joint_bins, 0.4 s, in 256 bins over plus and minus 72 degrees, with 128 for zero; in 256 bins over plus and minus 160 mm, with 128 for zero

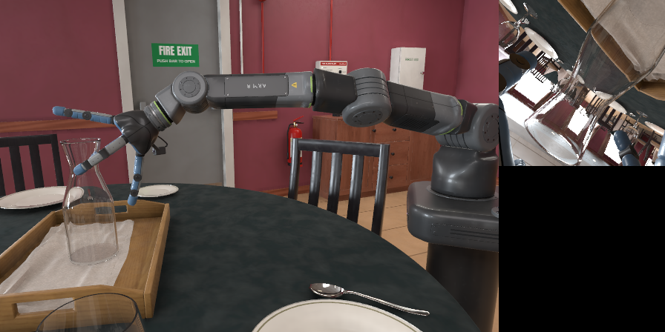R joints -49 73 -60 31 -105 -34 67, 749 511 215, 69 49 -53, -57 82 1, 124, tips 0 -71 147, 115 0 129, 0 70 147, -115 0 129. Camera 173 1019 347, 39 -90 -21, -92 -40 -2

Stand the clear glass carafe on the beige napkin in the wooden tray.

113 108 134 165 135 133 102 213 128 128 128 128 128 128 128 128 128 128 128 128
